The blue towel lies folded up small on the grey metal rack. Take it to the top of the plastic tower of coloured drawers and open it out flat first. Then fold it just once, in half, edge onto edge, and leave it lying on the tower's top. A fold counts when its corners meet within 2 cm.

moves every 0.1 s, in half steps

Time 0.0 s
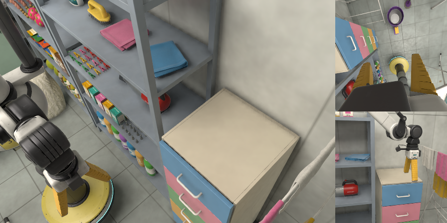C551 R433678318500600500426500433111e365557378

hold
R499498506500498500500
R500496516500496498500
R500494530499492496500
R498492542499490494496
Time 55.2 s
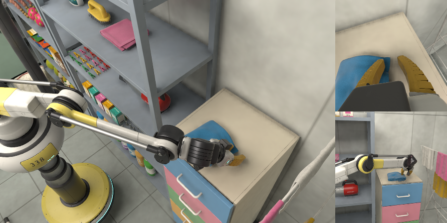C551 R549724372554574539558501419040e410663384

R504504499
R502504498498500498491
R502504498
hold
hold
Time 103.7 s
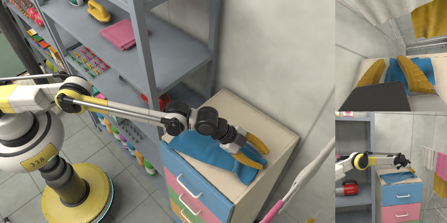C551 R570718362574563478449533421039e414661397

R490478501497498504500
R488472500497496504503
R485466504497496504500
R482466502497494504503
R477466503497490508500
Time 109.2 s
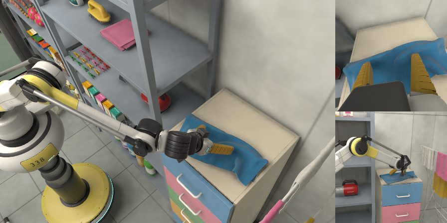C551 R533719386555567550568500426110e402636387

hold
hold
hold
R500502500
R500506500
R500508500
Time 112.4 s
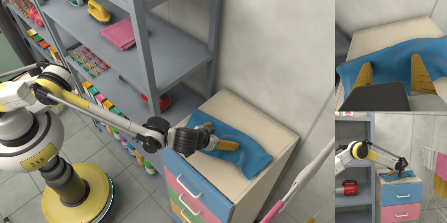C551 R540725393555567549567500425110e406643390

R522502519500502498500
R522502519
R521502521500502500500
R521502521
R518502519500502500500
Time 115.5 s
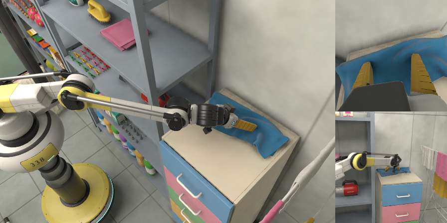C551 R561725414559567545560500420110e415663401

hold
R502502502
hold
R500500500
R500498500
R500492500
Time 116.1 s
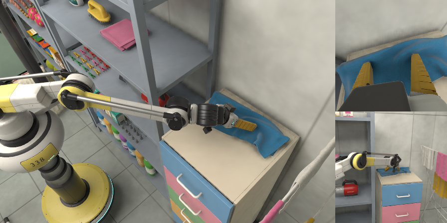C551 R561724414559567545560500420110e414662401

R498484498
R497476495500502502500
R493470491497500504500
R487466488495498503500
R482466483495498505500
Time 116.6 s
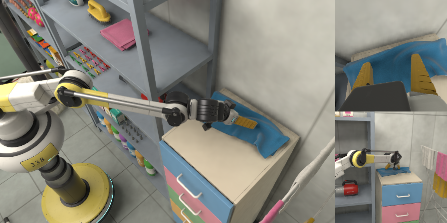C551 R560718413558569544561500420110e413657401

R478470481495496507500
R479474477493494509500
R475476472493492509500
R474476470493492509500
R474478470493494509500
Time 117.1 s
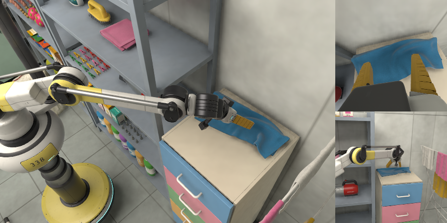C551 R553711406550575542565500424110e412652399

R474482470490494511500
R472486470490492511500
R472486470490492511500
R470486470488492513500
R471488474488492513500
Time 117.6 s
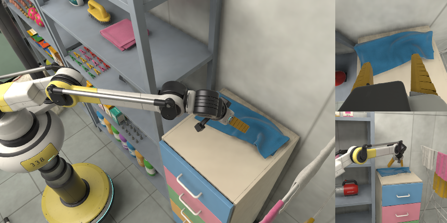C551 R546706398540583538570500428110e411651397

R475490478490494511500
R480494483493496507500
R485496488495496505500
R491498493
R496500497498498502500
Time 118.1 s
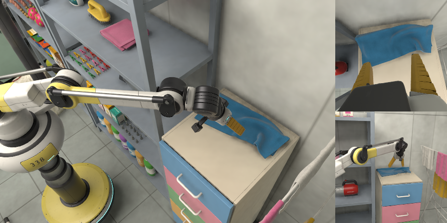C551 R541704394533588535573500431110e411652396

hold
hold
R502502500500500500494
R506506503503502496500
R511512506507502495479
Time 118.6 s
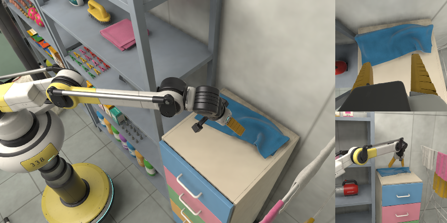C551 R541705394533588535573499431110e411651396

R517518508509502491500
R523524509512502489464
R524528513514502488500
R526528514514502486480
R527528512514504486500
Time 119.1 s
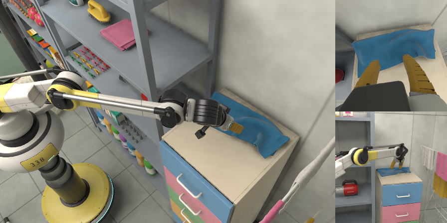C551 R547711397542580543571500430060e411654395

R525528511514504486483
R525526511514502488500
R525524509514502488491
R521520507512502489500
R513516506507502493500
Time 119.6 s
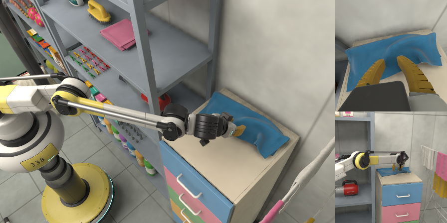C551 R554718400552569551570500428037e412660393

R506508503505502495500
R502504500502500498500
R500500500
hold
hold
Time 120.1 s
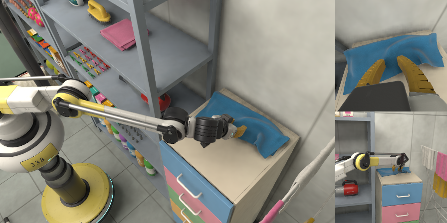C551 R554719400553567552569500428037e413661393

hold
R500502500
R500506500
R500510502
R500512500
R500512500
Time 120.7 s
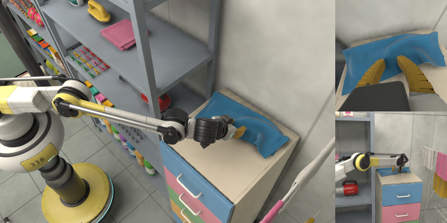C551 R554721401553567552569500428037e413662393

R500512498
R500512500
R500512500
R500512500
R500512500
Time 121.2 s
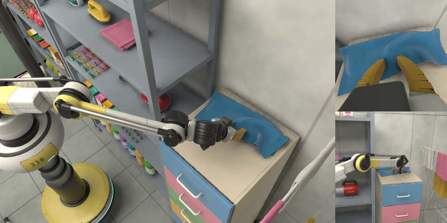C551 R554724400554567552569500428037e413664393

R500500500
hold
hold
hold
hold
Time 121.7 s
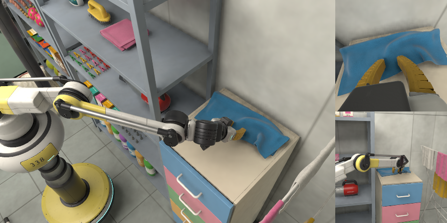C551 R554724400553567552569500428037e413663393

hold
hold
R500502500
hold
R500504500
R500504500500500500491
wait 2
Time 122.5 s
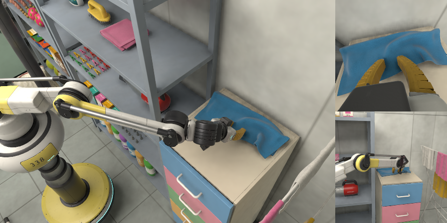C551 R554724400554567552569500428037e413663393

hold
R500504500500500500495
hold
R500502500500500500493
hold
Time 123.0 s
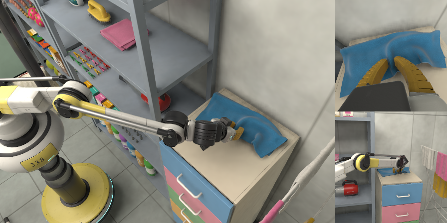C551 R554724400554567552569500428019e413663393

R502504500500500500494
hold
hold
hold
R500504500500500502495
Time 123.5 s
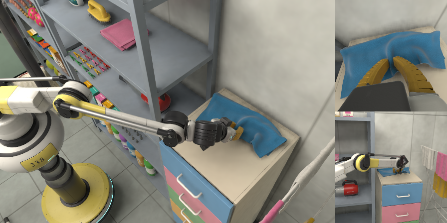C551 R554724400554567552569500428010e413663393

hold
R502502500500500500495
R502504500500500500495
hold
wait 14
R500506500
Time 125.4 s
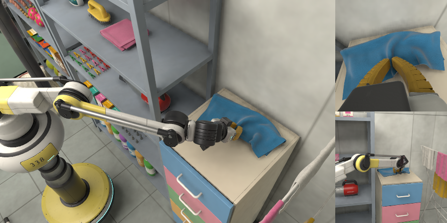C551 R554724400553567552569501428004e413663393

hold
R502504500
hold
hold
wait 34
R500498500
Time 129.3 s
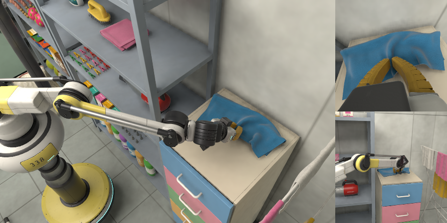C551 R554724400553567552569501428004e413663393

R500494500498500500500
R500490498
R500484498498500502500
R497482495
R495484495498500502500
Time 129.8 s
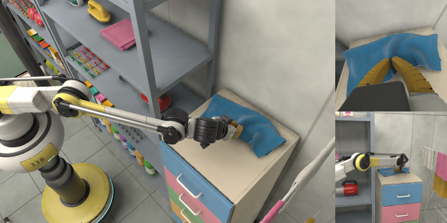C551 R554721400553568551569500428004e413661393

R495484493495500503500
R495484493495502503500
R493486493497502504500
R489486492497502504500
R491490491
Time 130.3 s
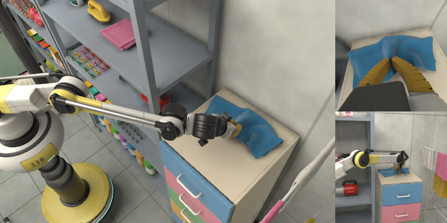C551 R552717398551571548568500427004e412656393

R495494493498500502500
R498496498
R500498500
hold
hold
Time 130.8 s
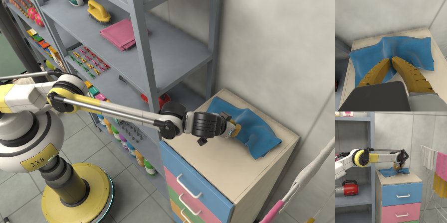C551 R551716397551572547568500427004e411655393

R496500497
R493498493498502502500
R489496488
R487494488497502504500
R486494486497502504500
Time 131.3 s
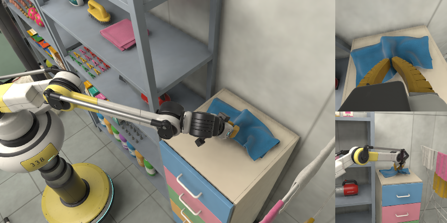C551 R549715395550574545567500426004e410652393

R484494486495502503500
R484496486495502503500
R486496486497504504500
R486496486497504506500
R484496486
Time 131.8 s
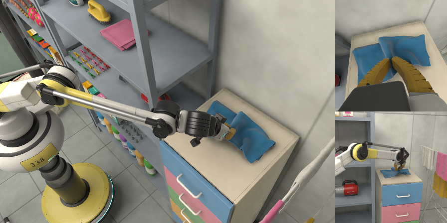C551 R545714392549576542565500424004e408645392

R484496486495502503500
R486496486495502503500
R489496490497502504500
R493498493
R497500495
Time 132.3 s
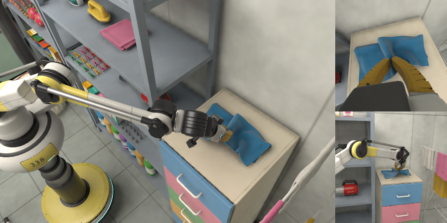C551 R542713388548578540564500423004e406642392

hold
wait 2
R502502502
R503506505502498498500
R507510507505498495500
R507512509507496493500
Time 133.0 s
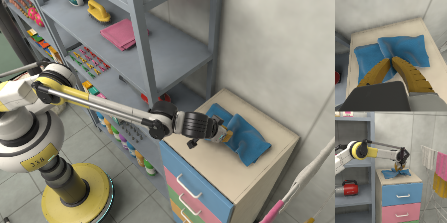C551 R542714389548578541565500424004e406643392

R509514511507496493500
R509514511507496493500
R511514512507496493500
R509514511507496493500
R509516511507496493500
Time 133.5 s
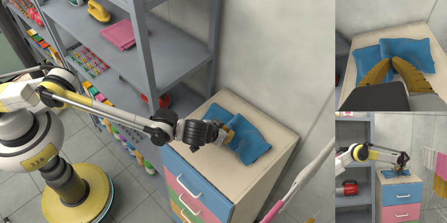C551 R545718392552571548568500426004e408647391

R509516509505496495500
R507512507505498497500
R505508505505498497500
hold
hold
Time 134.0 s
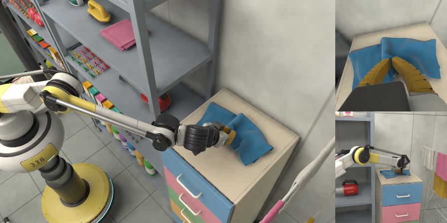C551 R546721394553567552569501428004e409651390

hold
R500502502
R500504502
R502508502
R502508502
R504510503
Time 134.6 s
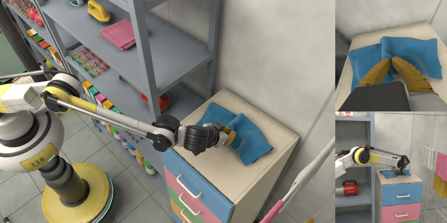C551 R547722394553567552569501428004e409651390

R504510503
R502510502
R500500500
hold
hold
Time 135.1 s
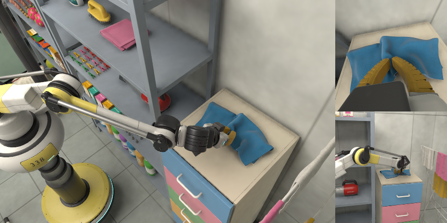C551 R547723394553567552569501428004e409652390

hold
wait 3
R502502502
R505502505
R511502510
R514502514
